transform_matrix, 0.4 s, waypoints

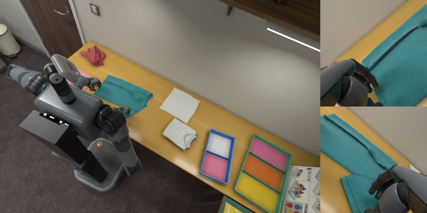R 295 -111 871, 0 -1 -100, 100 -7 0, 29, tips 17 24 123, 26 70 125, 6 70 125, -15 70 121. L 410 191 869, 0 0 -100, -100 7 0, 30, tips 17 -24 123, 26 -70 124, 6 -70 124, -15 -70 121. Base. Camera -229 -500 2115, 50 11 -86, 40 -91 11
right matrix: 0.072 0.997 0.003 0.295 0.997 -0.072 -0.006 -0.111 -0.006 0.003 -1.000 0.871; gripper: 0.029; thumb: 0.017 0.024 0.123; index: 0.026 0.070 0.125; middle: 0.006 0.070 0.125; ring: -0.015 0.070 0.121
left matrix: -0.074 -0.997 -0.004 0.410 -0.997 0.074 0.003 0.191 -0.003 0.004 -1.000 0.869; gripper: 0.030; thumb: 0.017 -0.024 0.123; index: 0.026 -0.070 0.124; middle: 0.006 -0.070 0.124; ring: -0.015 -0.070 0.121
base: 0.000 0.000 0.000

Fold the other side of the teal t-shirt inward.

right matrix: 0.009 1.000 0.002 0.296 1.000 -0.009 -0.004 -0.109 -0.004 0.002 -1.000 0.844; index: 0.025 0.070 0.125
left matrix: -0.011 -1.000 -0.005 0.388 -1.000 0.011 0.001 0.185 -0.001 0.005 -1.000 0.842; gripper: 0.029; thumb: 0.016 -0.023 0.123; index: 0.026 -0.069 0.124
